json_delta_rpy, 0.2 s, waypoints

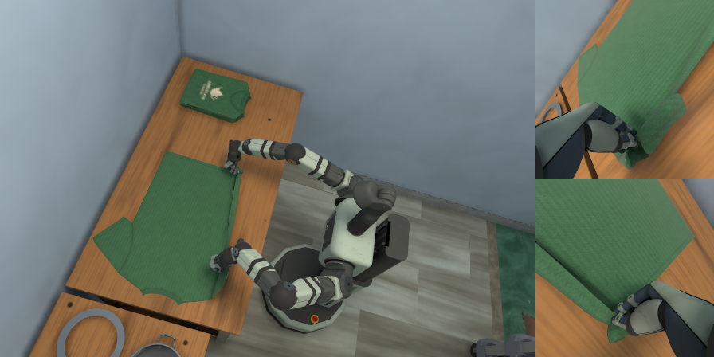R 588 -267 58, -58 -1 -81, 81 0 -58, 0, tips 13 33 105, 18 42 106, 3 40 105, -10 38 102. L 510 219 131, -39 1 -92, -92 0 39, 0, tips 13 -33 106, 18 -43 106, 4 -42 106, -10 -38 103. Base. Camera 472 637 1693, -2 -49 -87, -96 -24 16

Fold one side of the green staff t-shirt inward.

{"right": {"position": {"x": 3.6, "y": 0.0, "z": 1.1}, "rotation": {"roll": -0.2, "pitch": 7.2, "yaw": 0.0}, "thumb": {"thumb_x": 5.7, "thumb_y": 39.7, "thumb_z": -27.1}, "index": {"index_x": -4.0, "index_y": -27.0, "index_z": -16.0}, "middle": {"middle_x": 2.4, "middle_y": -11.7, "middle_z": -7.2}, "ring": {"ring_x": 0.0, "ring_y": 0.4, "ring_z": 0.0}}, "left": {"position": {"x": 4.6, "y": 0.2, "z": -0.3}, "rotation": {"roll": 0.2, "pitch": 5.4, "yaw": 0.5}, "thumb": {"thumb_x": 6.1, "thumb_y": -44.8, "thumb_z": -29.7}, "index": {"index_x": -4.2, "index_y": 26.5, "index_z": -15.3}, "middle": {"middle_x": 0.7, "middle_y": 13.5, "middle_z": -7.9}, "ring": {"ring_x": 0.0, "ring_y": -0.8, "ring_z": 0.0}}}
